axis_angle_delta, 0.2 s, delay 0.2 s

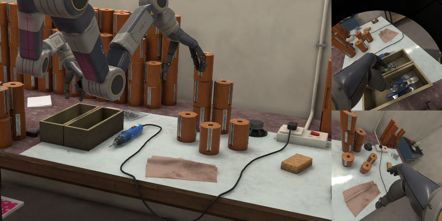R 523 43 341, 0 0 -100, 100 0 0, 96, tips 15 -12 123, 21 106 124, 4 106 125, -13 107 122, -28 104 102. L 273 449 152, -23 -21 -95, -68 73 0, 28, tips 15 -17 125, 15 -76 125, 6 -44 74, -9 -40 65, -21 -39 59. Camera -196 -1437 718, 39 87 -30, 92 -40 4

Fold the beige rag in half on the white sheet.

right position: 0.0 0.1 0.0; rotation: 0.29 -0.95 0.09 0.1
left position: 0.0 0.2 -0.1; rotation: -0.94 0.24 0.22 0.3; gripper: 3.1; thumb: 0.0 0.2 0.0; index: 0.0 -0.3 0.0; middle: 0.0 0.0 0.1; ring: 0.0 0.0 -0.1; little: 0.0 0.0 0.0
